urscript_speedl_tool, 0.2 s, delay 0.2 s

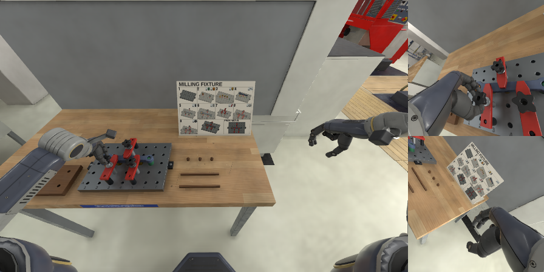R 396 387 321, 0 100 0, -44 0 90, 41, tips 15 19 124, 24 74 125, 7 75 126, -10 40 66, -21 39 60. L -404 494 356, 0 100 0, 51 1 -86, 25, tips 15 -24 124, 25 -65 126, 6 -61 125, -10 -43 56, -22 -42 51. Base. Head 0 46. Camera 1480, 0 72 70, 100 0 0

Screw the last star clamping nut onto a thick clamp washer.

speedl(in_tool([0.000, 0.000, 0.000, 0.00, 0.00, 0.00]), a=5) # right
rq_move(147) # right
set_thumb([0.000, 0.000, 0.000]) # right
set_index([0.000, 0.000, 0.000]) # right
set_middle([0.000, 0.000, 0.000]) # right
set_ring([0.000, 0.000, 0.000]) # right
set_little([0.000, 0.000, 0.000]) # right
speedl(in_tool([-0.005, 0.000, 0.012, -0.02, 0.04, 0.00]), a=5) # left
rq_move(230) # left
set_thumb([0.000, 0.000, 0.000]) # left
set_index([0.000, 0.000, 0.000]) # left
set_middle([0.000, 0.000, 0.000]) # left
set_ring([0.000, 0.000, 0.000]) # left
set_little([0.000, 0.000, 0.000]) # left
set_base([0.000, 0.000, 0.00])
set_head([0.00, 0.00])
